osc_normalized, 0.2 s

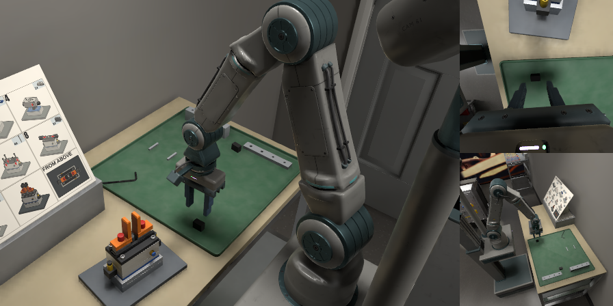R 399 -30 83, 0 0 -100, 100 5 0, 41. Base. Camera -101 662 922, 41 -67 -62, -81 -58 8

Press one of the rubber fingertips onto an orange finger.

[-0.003, 0.004, -0.091, 0.000, 0.000, 0.000, 0.25, 0.000, 0.000, 0.000]
